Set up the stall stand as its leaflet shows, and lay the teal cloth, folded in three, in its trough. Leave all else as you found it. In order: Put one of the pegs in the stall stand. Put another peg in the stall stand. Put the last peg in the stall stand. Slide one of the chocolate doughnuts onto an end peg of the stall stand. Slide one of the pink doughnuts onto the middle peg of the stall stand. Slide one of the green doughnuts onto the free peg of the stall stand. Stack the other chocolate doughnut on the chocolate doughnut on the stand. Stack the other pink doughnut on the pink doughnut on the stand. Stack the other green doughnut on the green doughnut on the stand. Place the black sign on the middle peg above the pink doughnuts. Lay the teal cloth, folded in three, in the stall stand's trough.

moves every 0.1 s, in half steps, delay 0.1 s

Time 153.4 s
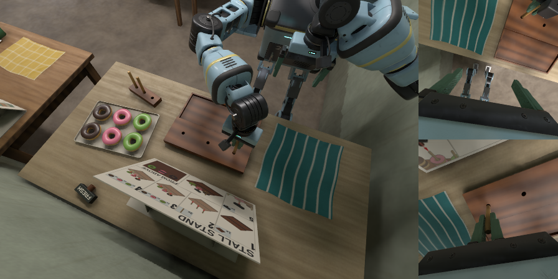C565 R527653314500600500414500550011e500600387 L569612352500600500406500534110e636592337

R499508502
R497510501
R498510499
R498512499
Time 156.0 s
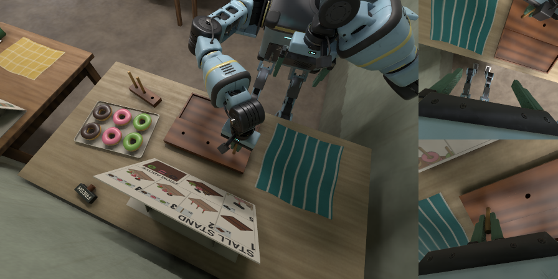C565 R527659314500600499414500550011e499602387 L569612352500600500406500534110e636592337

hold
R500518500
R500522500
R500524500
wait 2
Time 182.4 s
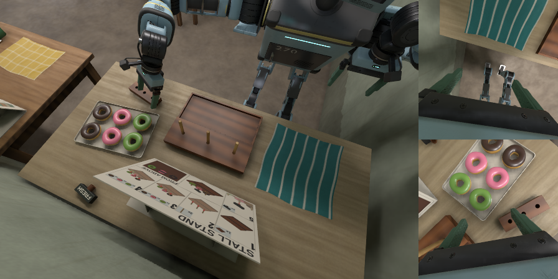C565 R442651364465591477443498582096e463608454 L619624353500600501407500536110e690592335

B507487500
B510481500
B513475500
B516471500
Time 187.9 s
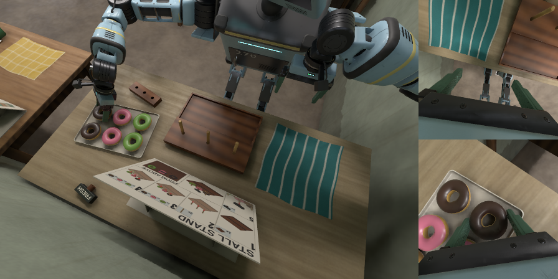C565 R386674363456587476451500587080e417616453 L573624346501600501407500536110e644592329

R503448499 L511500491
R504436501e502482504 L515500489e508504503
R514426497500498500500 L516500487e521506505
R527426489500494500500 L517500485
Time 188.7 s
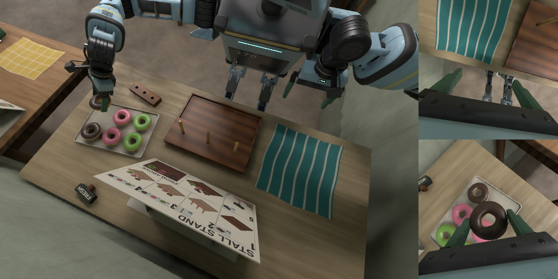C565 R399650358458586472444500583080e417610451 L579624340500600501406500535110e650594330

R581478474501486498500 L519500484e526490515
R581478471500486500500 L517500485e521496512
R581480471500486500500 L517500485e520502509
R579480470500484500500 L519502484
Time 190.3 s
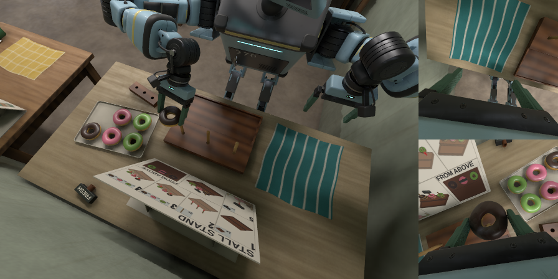C565 R472637332471586458417500556080e430592410 L593624328500600500406500534110e664598336

R587500470501492498500e548482441
R587500470500490500500
R587498470499490502500
R585498469498492499500
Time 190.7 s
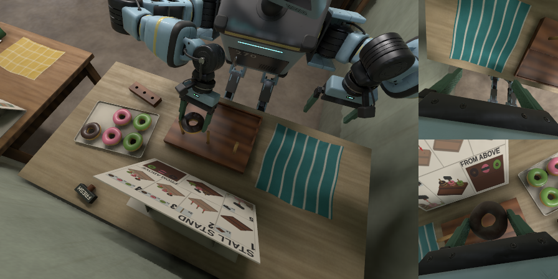C565 R494637325474586457413499550080e444588393 L593624327500600500406500534110e664598336

R582498469498492499500e557490452
R584500470500490500500e564488454
R585500472500492500500
R585500472500492500500
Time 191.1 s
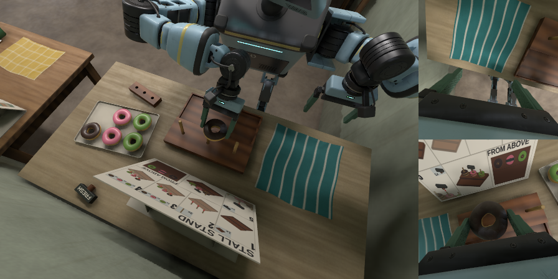C565 R510637319477587456411499545080e454587385 L593624327500600500406500534110e664598336

R576504475498492499500
R561512479498492499500
R536522486
R516526494e513506492
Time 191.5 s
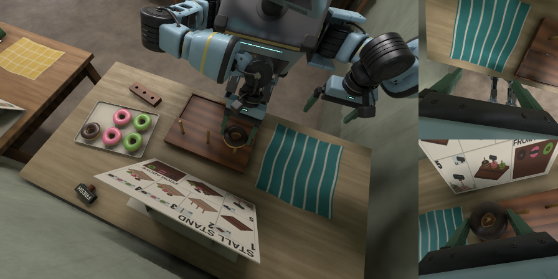C565 R525639314480587454409500540080e467588377 L593624327500600500406500534110e664598336

R504518498
hold
hold
hold
R501506498
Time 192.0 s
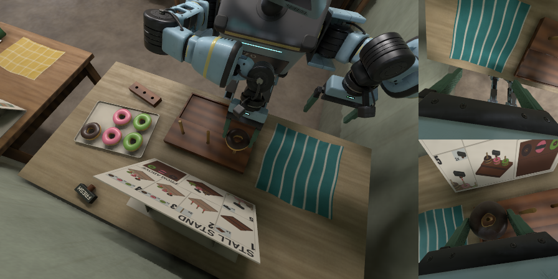C565 R526642314480586454408500540080e469589375 L593624327500600500406500534110e664598336

R503514499
R503522499
R501528498
R501532498
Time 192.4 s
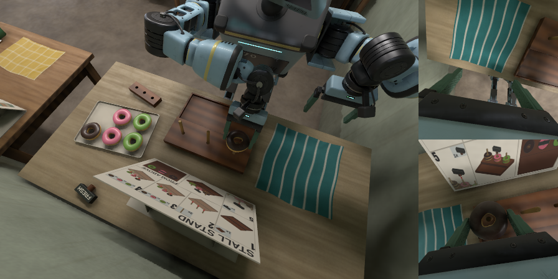C565 R527646313480586454408500540080e469591375 L593624327500600500406500534110e664598336

R501534498
R500536500
R500534500
R500536500
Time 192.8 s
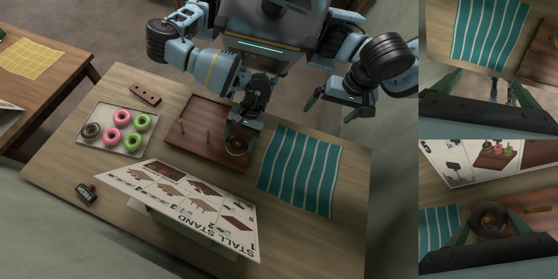C565 R527653313480586454408500540080e469595373 L593624327500600500406500534110e664598336

R501536498e503512495
R503536499
R502536501
R502532501
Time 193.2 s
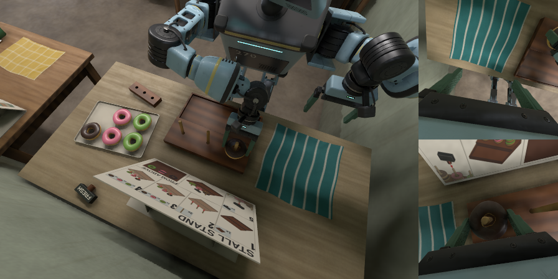C565 R527662313480586454408500540080e470599372 L593624327500600500406500534110e664598336

R500528500
R500522500
R499516502
R499508502
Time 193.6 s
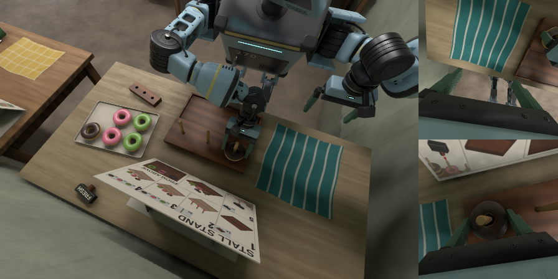C565 R527667313480586454408500540080e470602371 L593624327500600500406500534110e664598336

hold
hold
R500500500500500500514
hold
hold
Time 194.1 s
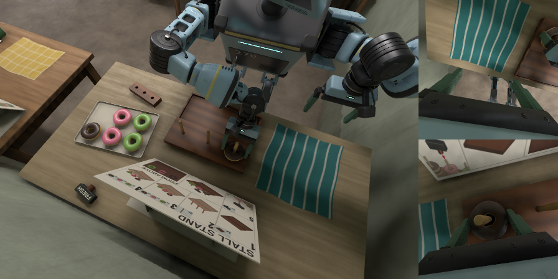C565 R527668313480586454408500540091e470603371 L593624327500600500406500534110e664598336

hold
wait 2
R502486504
R504470508
R507450515e499466509
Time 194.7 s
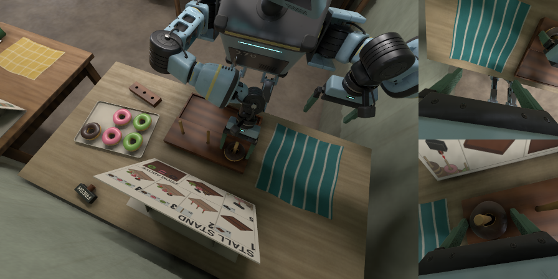C565 R527667313480586454408500540094e469602371 L593624327500600500406500534110e664598336

R507436522e499456512
R509426526e498458513
R502422528e496456517
R480430532502504501500e477458526
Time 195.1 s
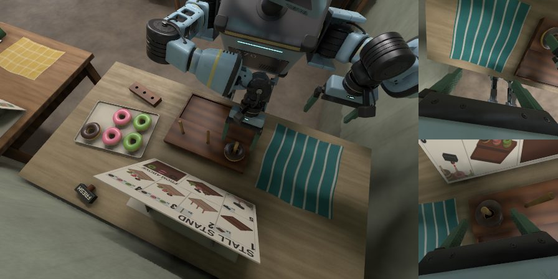C565 R529653318480586454408500540094e469594373 L593624327500600500406500534110e664598336

R454442534500508500504e460466533
R433468534500510500500e445482537
R421488530500512500497e438494540
R415500528502514501500e437500542
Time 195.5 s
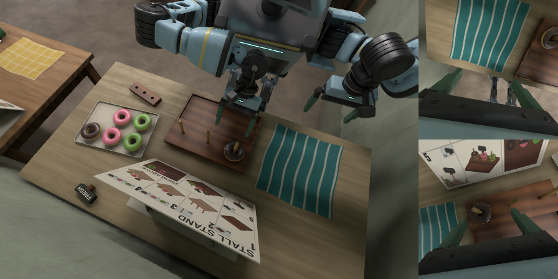C565 R520641325478586454410500544098e461587380 L593624327500600500406500534110e664598336

R414500526502514501500e438504544
R414500526500514500500e440504548
R414500526500514500500 L500500500
R415498528500514500500
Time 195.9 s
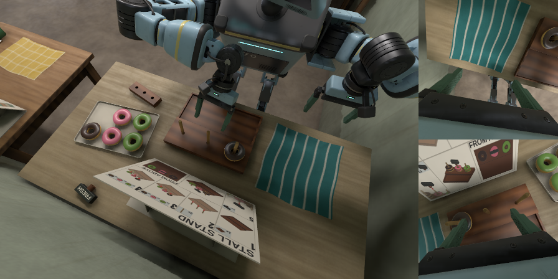C565 R501641331473586457415500553095e447588390 L593624327500600500406500534110e664598336

R415500531502514501504
R416500530502514501500
R417502528500514500497e455508561
R416502530500514500500
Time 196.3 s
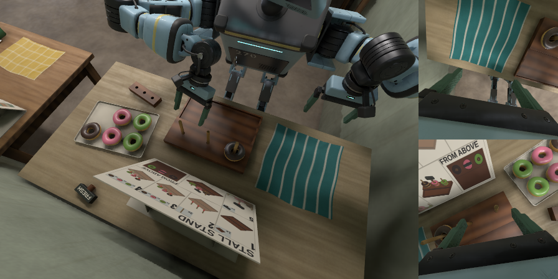C565 R482641338469586461421500562099e435591403 L593624327500600500406500534110e664598336

R415500531500514500500
R412500529500514500500
R410504525502514501500
R411510523502514501500e472522561
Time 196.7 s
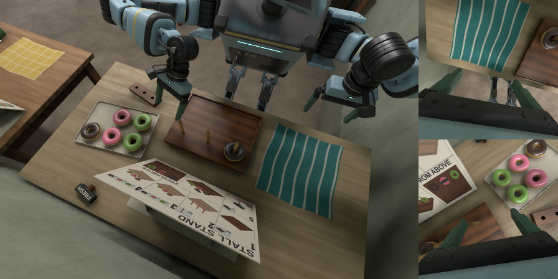C565 R461641345465586464429500571095e424596421 L593624327500600500406500534110e664598336

R414514523500514500504e477518562
R416518520500514500500
R417524518500512500500
R417528518500512500500
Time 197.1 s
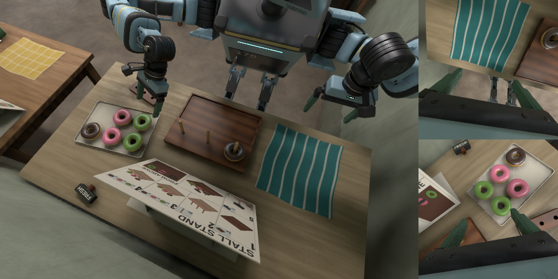C565 R444644349462587468436500577095e421599430 L593624327500600500406500534110e664598336

R417526518499514502504
R417528518499514502500
R415530517500512500497e495516535
R418536516502512501500
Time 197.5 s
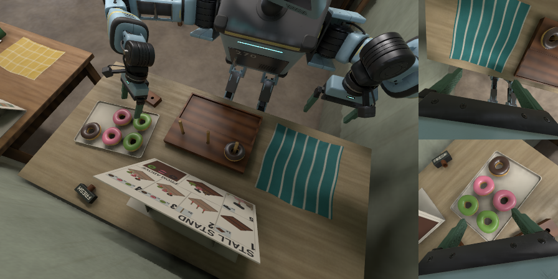C565 R425650353458586472444500583099e418606440 L593624327500600500406500534110e664598336

R427540515500510500500
R454542510500506500500
R482534505
R496530502499502502500
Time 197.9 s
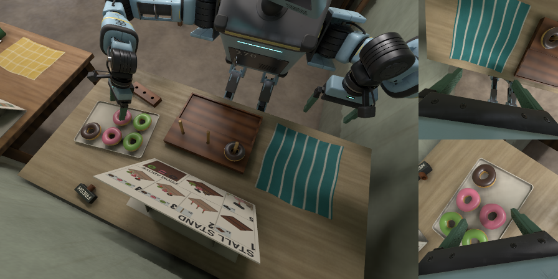C565 R410659356457587475450500587096e417610445 L593624327500600500406500534110e664598336

R496530502
R497530501
R497528501
R497530501
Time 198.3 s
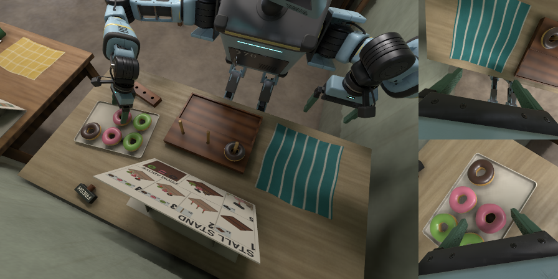C565 R409666356456586475451500587096e417612446 L593624327500600500406500534110e664598336

R497530501500502500500
R498528499
R500524500
R499516502
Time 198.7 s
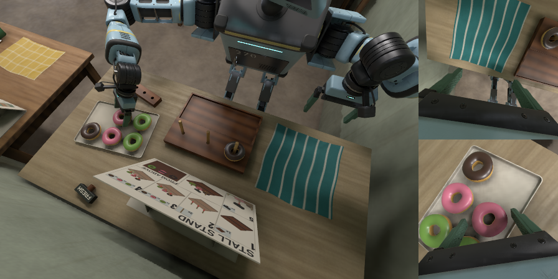C565 R409672356456586476452500587096e417613445 L593624327500600500406500534110e664598336

R500508500
hold
hold
hold
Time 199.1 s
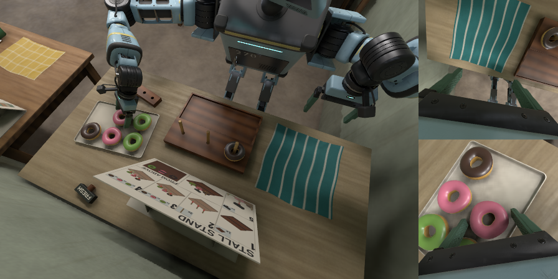C565 R409674356456586476451500587096e417614445 L593624327500600500406500534110e664598336

R500500500500500500497
R500500500500500500508
hold
R500500500500500500497
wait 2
R500500500500500500496
R500500500500500500508
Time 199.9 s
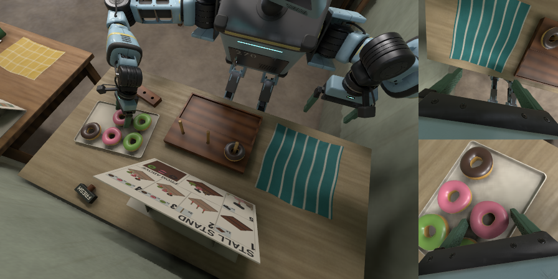C565 R409674356456586476452500587094e417614445 L593624327500600500406500534110e664598336

R500500500500500500497
hold
hold
R500500500500500500497
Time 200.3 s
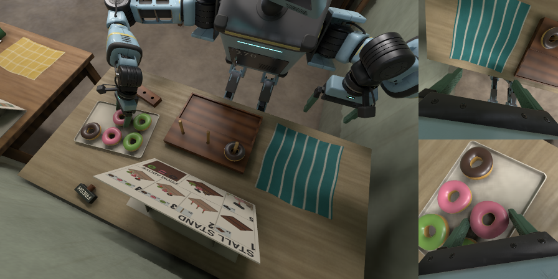C565 R409674356456586476452500587087e417614445 L593624327500600500406500534110e664598336

hold
R500500500500500500497
hold
R500500500500500500497
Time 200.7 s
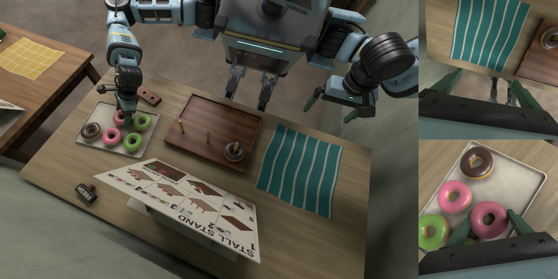C565 R409674356456586476452500587081e417614445 L593624327500600500406500534110e664598336

hold
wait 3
R502486501
R502468501e501486506 Le500500500
R500448500e501482506
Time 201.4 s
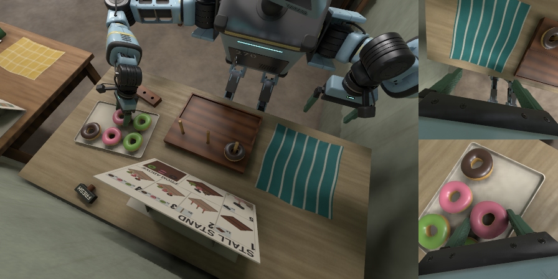C565 R409672356456586476451500587080e417614445 L593624327500600500406500534110e664598336

R501434498500498500500e502482504
R512426494500496500500e502480497
R527424489500494500500e502480494
R547432484500488500500e503478485
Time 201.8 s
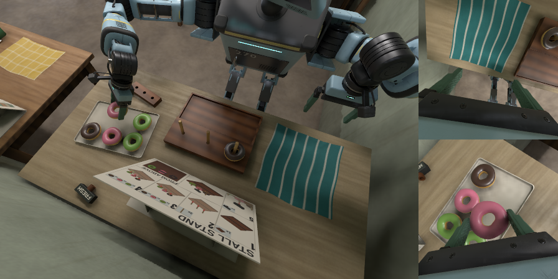C565 R411657356456586474449500586080e417610446 L593624327500600500406500534110e664598336

R564446478501482498500e504476476
R574458474500480500500e505474472
R576466475500480500500
R579468474500478500500
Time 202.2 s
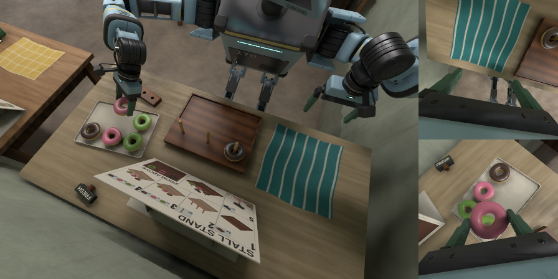C565 R425646351460586469439500579080e418604441 L593624327500600500406500534110e664598336

R581466474500478500500
R583472472500480500500
R582476469500480500500e517470451
R583482468501480498500e522466447
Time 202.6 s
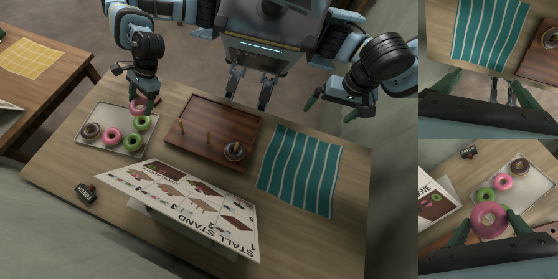C565 R443640345466586463427500568080e420600432 L593624327500600500406500534110e664598336

R583486468500484500500
R583492468500486500500
R585496469500486500500
R584500470500486500500
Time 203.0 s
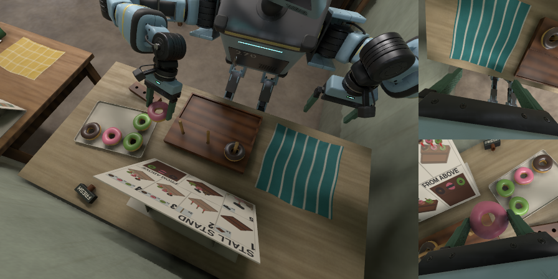C565 R462637338470586459419500559080e425594420 L593624327500600500406500534110e664598336

R584502473500486500500e535482442
R584504473500488500500e539478444
R585502472498488499500
R584502470499486497500
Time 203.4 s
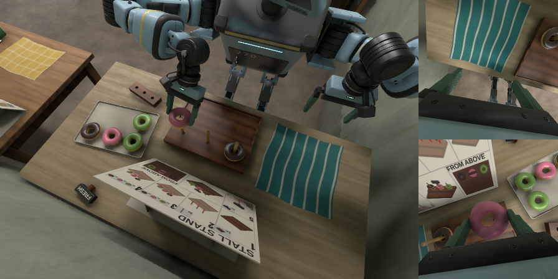C565 R480637332474586457414499550080e433590406 L593624327500600500406500534110e664598336

R583502472501486498500
R577502473500488500500e546490451
R566508475500490500500e544492458
R540518484
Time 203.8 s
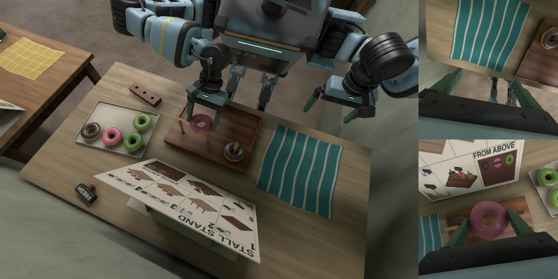C565 R498638325479587455409500542080e443588394 L593624327500600500406500534110e664598336

R517526493
R504518498498498499500
hold
hold
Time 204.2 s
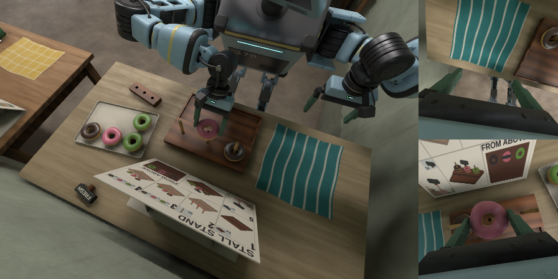C565 R502642324480587454408500540080e447589390 L593624327500600500406500534110e664598336

hold
R500506500
R497514501
R497522501
R500526500
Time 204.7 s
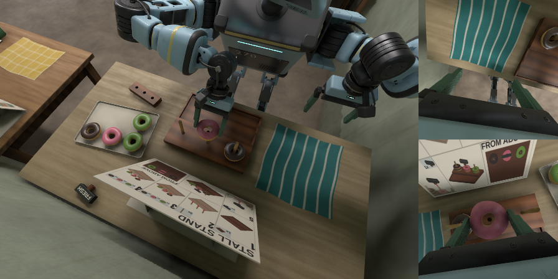C565 R501643324480587454408500540080e446590390 L593624327500600500406500534110e664598336

R502532501
R502536501
R499538502e501510496
R500536500e502512494
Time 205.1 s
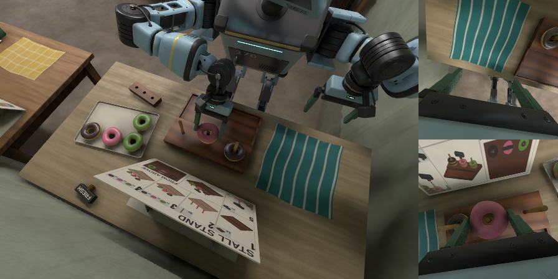C565 R502650324480587454408500540080e446594388 L593624327500600500406500534110e664598336

R500536500e500520493
R500538500e500520493
R500538500
R502536501
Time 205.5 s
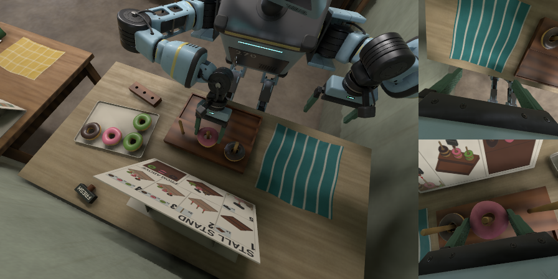C565 R501659324480587454408500540080e446597387 L593624327500600500406500534110e664598336

R502532501
R500528500
R500522500
R500516500
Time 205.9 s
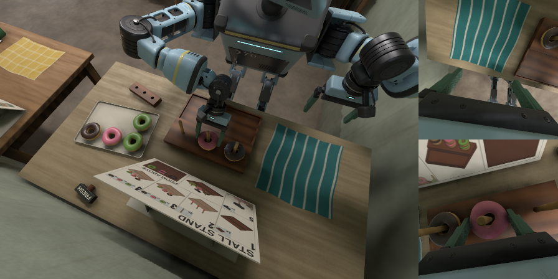C565 R502666324480586454408500540080e446601386 L593624327500600500406500534110e664598336

R500508500
R500502500
hold
hold
R500500500500500500514
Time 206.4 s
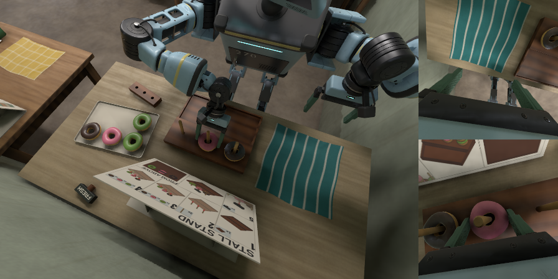C565 R502668324480587454408500540080e446603385 L593624327500600500406500534110e664598336

hold
hold
hold
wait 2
R502486504
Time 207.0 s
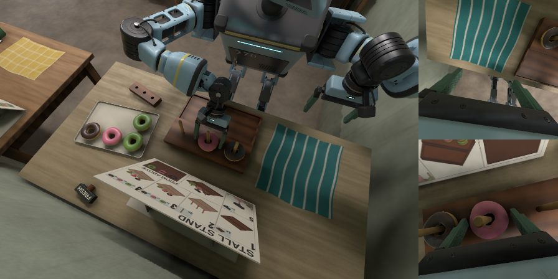C565 R502668324480587454408500540094e446603385 L593624327500600500406500534110e664598336

R503470509
R505454513e502468508
R506442516e502462511
R508430520e503458514
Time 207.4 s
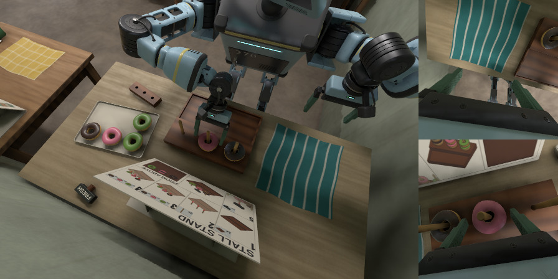C565 R502662326480586454408500540094e446599387 L593624327500600500406500534110e664598336

R506426523
R489428526500504500500
R470438530502510501504
R446462528502516501500
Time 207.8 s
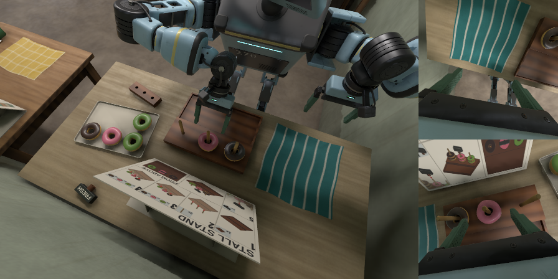C565 R503646331480586454409500541094e445591391 L593624327500600500406500534110e664598336

R426486526500520500497e461494549
R417498525500522500500
R419500526500522500500
R419502526500520500500
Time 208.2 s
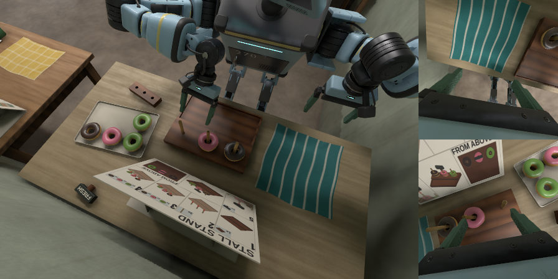C565 R488641337473587457415500553095e437589401 L593624327500600500406500534110e664598336

R417502525500520500500
R419502526502522501500e468510553
R420502525502522501505e474506552
R418504524500522500500
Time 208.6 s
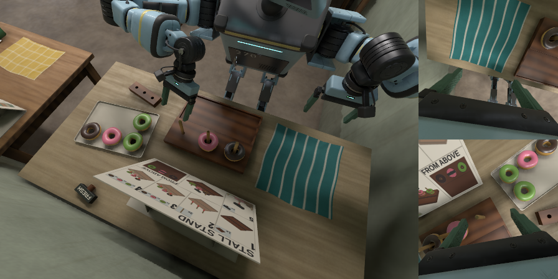C565 R470642343467587462425500566095e428592413 L593624327500600500406500534110e664598336

R419512522500522500497
R421522519499520502500
R424530515501520503500
R424536511502518501500e485520536
